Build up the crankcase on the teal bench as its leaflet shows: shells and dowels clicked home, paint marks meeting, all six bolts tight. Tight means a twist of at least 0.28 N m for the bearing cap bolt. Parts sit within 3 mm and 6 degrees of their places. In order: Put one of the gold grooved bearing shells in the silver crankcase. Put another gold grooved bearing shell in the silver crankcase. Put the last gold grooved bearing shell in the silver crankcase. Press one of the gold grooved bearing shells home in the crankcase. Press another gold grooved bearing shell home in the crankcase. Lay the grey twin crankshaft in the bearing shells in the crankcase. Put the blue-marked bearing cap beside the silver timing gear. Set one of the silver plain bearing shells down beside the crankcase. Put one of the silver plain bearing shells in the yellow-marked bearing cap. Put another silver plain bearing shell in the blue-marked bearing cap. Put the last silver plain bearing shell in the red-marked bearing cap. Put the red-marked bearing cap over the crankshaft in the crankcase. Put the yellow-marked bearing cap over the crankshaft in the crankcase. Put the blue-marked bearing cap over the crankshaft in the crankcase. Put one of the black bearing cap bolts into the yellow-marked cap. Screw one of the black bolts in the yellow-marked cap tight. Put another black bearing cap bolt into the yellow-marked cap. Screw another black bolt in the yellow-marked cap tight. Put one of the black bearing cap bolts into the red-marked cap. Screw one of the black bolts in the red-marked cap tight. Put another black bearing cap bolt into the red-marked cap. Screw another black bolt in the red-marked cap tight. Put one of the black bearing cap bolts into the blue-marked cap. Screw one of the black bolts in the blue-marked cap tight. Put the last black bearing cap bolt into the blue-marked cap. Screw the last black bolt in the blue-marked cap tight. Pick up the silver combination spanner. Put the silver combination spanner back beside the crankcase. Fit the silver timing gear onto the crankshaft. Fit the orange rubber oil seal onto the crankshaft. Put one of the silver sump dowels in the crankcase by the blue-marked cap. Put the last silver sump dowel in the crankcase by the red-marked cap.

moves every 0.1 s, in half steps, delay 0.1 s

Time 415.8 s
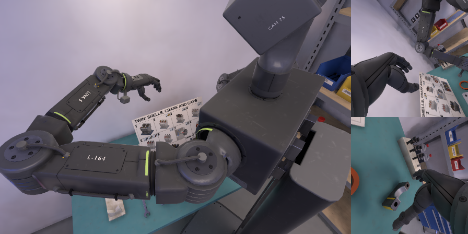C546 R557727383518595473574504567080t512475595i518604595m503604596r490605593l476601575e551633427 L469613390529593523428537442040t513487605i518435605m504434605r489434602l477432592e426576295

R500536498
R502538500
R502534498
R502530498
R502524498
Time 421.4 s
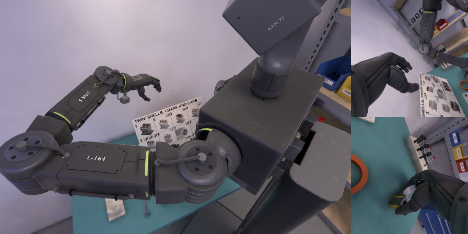C546 R557735382518596476572504569079t515496604i517580605m503595604r489592601l477580590e548638421 L468613390529593523428537442040t513487605i518435605m504434605r489434602l477432592e426576295

R502498500t495517500i500499500
Rt494516500m502485502
Rt493516500
hold
hold
hold
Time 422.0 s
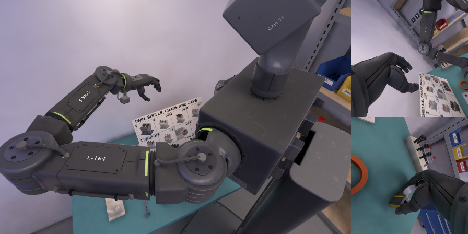C546 R557735382518596476572504569079t514497604i517580605m503596603r489593600l477580590e549638422 L468613390529593523428537442040t513487605i518435605m504434605r489434602l477432592e426576295

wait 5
R502500500
R502504500
R502506498
R502496500
R502496498
hold
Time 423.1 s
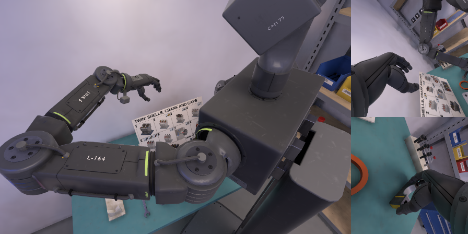C546 R557735383517596476572504569079t513497604i517580605m504596603r489593600l477580590e549638422 L468613390529593523428537442040t513487605i518435605m504434605r489434602l477432592e426576295

hold
hold
hold
R500500500t496514500m501486502r501491502
Rt498506500m500494501r501496501
Rt500499500m500501500r500501500
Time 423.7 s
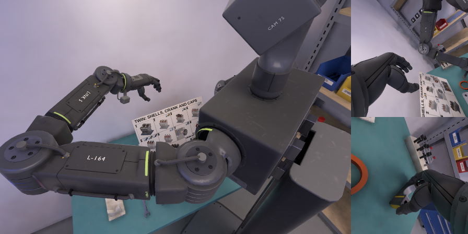C546 R557735382518596476572504569079t513497604i517580605m504596603r489594600l477580590e549638422 L468613390529593523428537442040t513487605i518435605m504434605r489434602l477432592e426576295

R502500498i500501500m500501499r500501500l500501500
Rt500498500i500502500m500501499r500501499l500502499
Rt500498500i500503500m500501498r500501499l500503499
Rt500497500i500504500m500503498r500503497l500504498
Rt500490496i500513495m500507494r500508494l500511494
Rt500486494i500517492m500511491r500511492l500515490
Rt500485492i500516491l499515488
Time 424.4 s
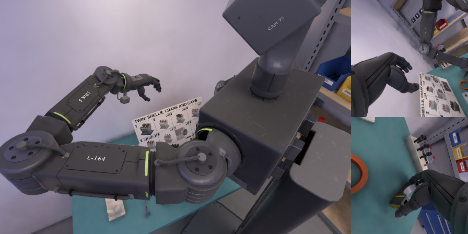C546 R557735382518596476572504569080t513492604i518585605m503601600r489598597l477583588e549638421 L468613390529593523428537442040t513487605i518435605m504434605r489434602l477432592e426576295

Rt499490494m500505495r500508494
Rm500500499r500504497l499505495
Rt498498498m500497502r500501499l499503497
Rt500499499m500496503r500498502l499503497
Rm500496503r500496503
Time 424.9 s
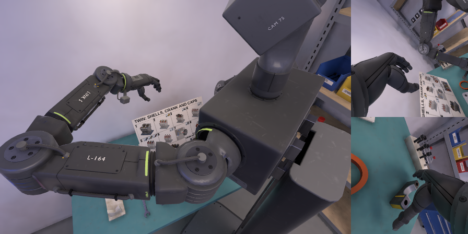C546 R557735382518596476572504569080t512475595i518603595m503609592r489610588l476598577e548638421 L468613390529593523428537442040t513487605i518435605m504434605r489434602l477432592e426576295

Rm500497503r500496504
Rt501500500r500497503
hold
Rm500499500
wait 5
R502500500500502500500
R502504500
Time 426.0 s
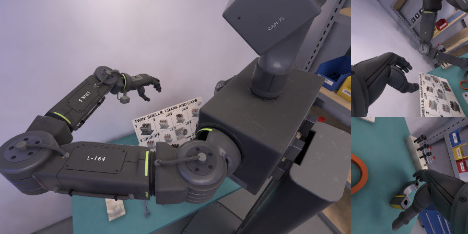C546 R557735382518596476572504569080t513475595i518603595m503604596r489605593l476600576e548638421 L468613390529593523428537442040t513487605i518435605m504434605r489434602l477432592e426576295

R504506502500506500500
R504510502502508502500
R504510502502508502500
R504510500500508500500
R502508500500506500500
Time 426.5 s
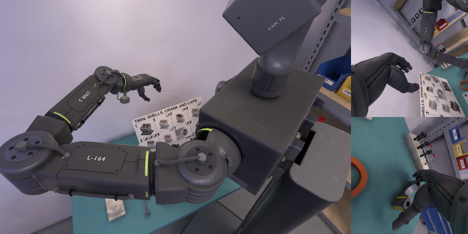C546 R557737383516596476575504567080t513475595i518603595m503604596r489605593l476600576e549638421 L468613390529593523428537442040t513487605i518435605m504434605r489434602l477432592e426576295

hold
R502502500
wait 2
Rt500505503i500494504m500495504r500493504l501494505
Rt500511506i500488507m500489507r500487508l501489509
Rt500511507i500488508m500488508r500487508l500489508
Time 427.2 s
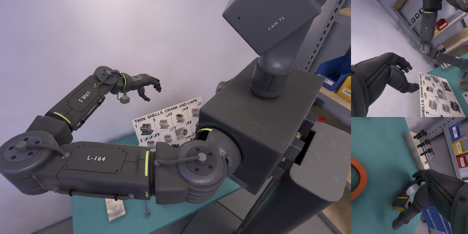C546 R557738383516596476576504565080t513476595i518602596m503603597r489604594l476598578e550639421 L468613390529593523428537442040t513487605i518435605m504434605r489434602l477432592e426576295

Rt500508505i500489506m500488505r500488505l500490506
Rt500503502i500488504m500500499r501500500l500490505
Rt500493495i500488502r500501499l500495503
Rt500492494i500494500l499498501
Ri500496500
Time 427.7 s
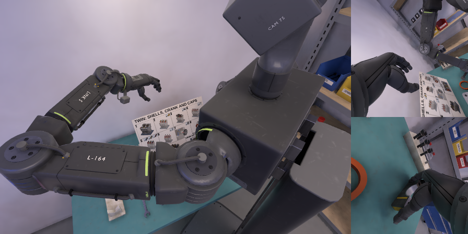C546 R557738383516596476576504565080t513481599i518581606m503596602r489594600l477579590e550639421 L468613390529593523428537442040t513487605i518435605m504434605r489434602l477432592e426576295

Rt500504501m500499500l500504498
Rt500519507i499490501m500495501r500498501
Rt501531509i499483501m500491502r501497501l500504498
Rt501532507i499482500m500490502r501496501
Ri499488500m501486502r501493502
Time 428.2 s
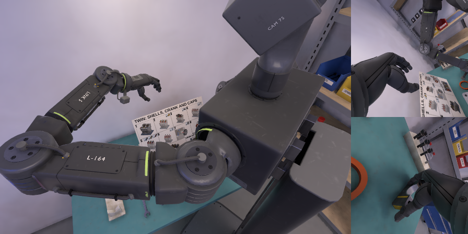C546 R557738383516596476576504565080t513486600i518573606m503596601r489594600l477583588e550639421 L468613390529593523428537442040t513487605i518435605m504434605r489434602l477432592e426576295

Rt501524505i499494500m502481503r502489503
R504500502i499497500m503479503r502487504
R504496502t501522505
R504492502i498497500
R504490500
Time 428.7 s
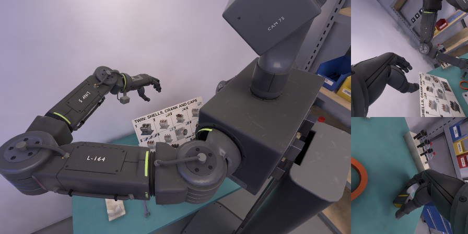C546 R557737383515596475576505565079t513491601i519567607m502599601r488597598l477583588e550638421 L468613390529593523428537442040t513487605i518435605m504434605r489434602l477432592e426576295

R502488498
R502490498t499520504m503479503r502487504
Rt501523504i499494499m503477504l500497501
R500496498
hold
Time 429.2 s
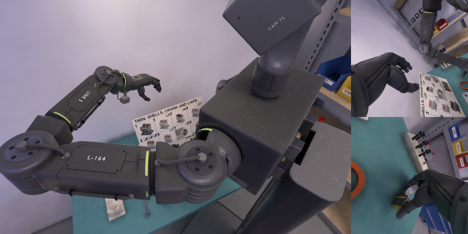C546 R557736383515596476576504564077t511491601i518565607m502596602r489594600l477582589e550638422 L469613390529593523428537442040t513487605i518435605m504434605r489434602l477432592e426576295

hold
R502500500i498498499m502479502r501489503
hold
Rt502533502i499488496m502470500r501490503l500497502
Rt502534502i499489497l500492503
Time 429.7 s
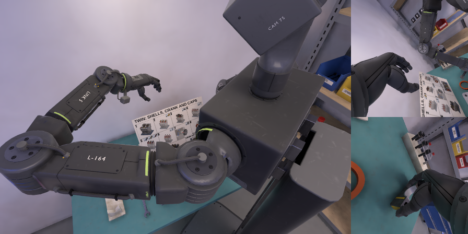C546 R557735383515596476576504565072t512493604i518562606m502594603r489591601l477580589e550637423 L469613390529593523428537442040t513487605i518435605m504434605r489434602l477432592e426576295

Rt501531503i499492498l500490502
Ri499498499m503473500r502487503
Rt500531503i499498500r502488503
Rt500535502i499497499m503472500
Rt500537502i499496499
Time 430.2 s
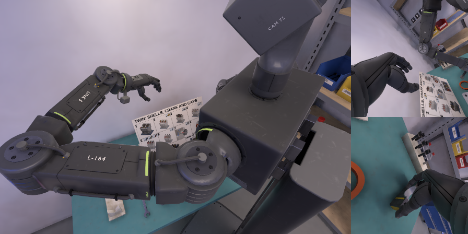C546 R558735383515596476576504565071t512492604i518558604m502593604r488590602l477570592e550637423 L469613390529593523428537442040t513487605i518435605m504434605r489434602l477432592e426576295

Rm503471500
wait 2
R500502498
R500504498
R500506498
R502508498
R502508498i499497500
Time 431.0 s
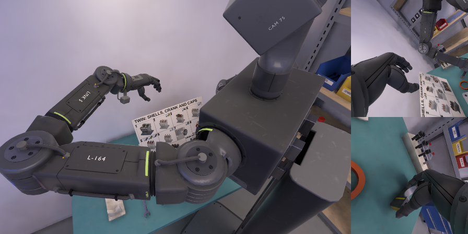C546 R557736383515596475576504565071t511492604i518558604m502593604r488590602l477570591e550637422 L469613390529593523428537442040t513487605i518435605m504434605r489434602l477432592e426576295

R502498498
hold
hold
hold
hold
hold
